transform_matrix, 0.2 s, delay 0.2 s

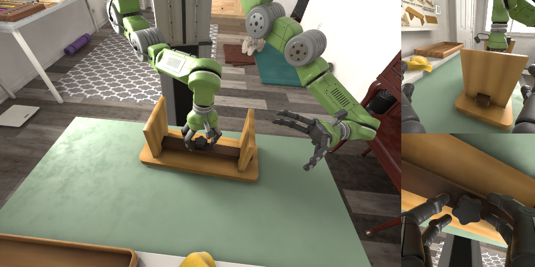R 442 -26 73, 0 0 -100, 6 -100 0, 54, tips 19 -35 146, 18 35 147, -18 35 147, -18 -35 147. L 554 213 170, 0 -100 0, -100 0 0, 126, tips 18 91 135, 18 -91 136, -18 -91 136, -18 91 136. Base. Camera 839 -133 572, -65 17 -74, 21 98 4
right matrix: 0.998 0.062 -0.001 0.442 0.062 -0.998 -0.004 -0.026 -0.001 0.004 -1.000 0.073; gripper: 0.054; thumb: 0.019 -0.035 0.146; index: 0.018 0.035 0.147; middle: -0.018 0.035 0.147; ring: -0.018 -0.035 0.147
left matrix: -0.002 -1.000 0.001 0.554 -0.002 -0.001 -1.000 0.213 1.000 -0.002 -0.002 0.170; gripper: 0.126; thumb: 0.018 0.091 0.135; index: 0.018 -0.091 0.136; middle: -0.018 -0.091 0.136; ring: -0.018 0.091 0.136
base: 0.000 0.000 0.000

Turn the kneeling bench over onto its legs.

right matrix: 0.998 0.062 -0.001 0.443 0.062 -0.998 -0.004 -0.025 -0.001 0.004 -1.000 0.078; gripper: 0.057; thumb: 0.019 -0.037 0.146; index: 0.018 0.036 0.147; middle: -0.018 0.036 0.147; ring: -0.018 -0.036 0.147
left thumb: 0.018 0.090 0.136; index: 0.018 -0.090 0.136; middle: -0.018 -0.090 0.136; ring: -0.018 0.090 0.136
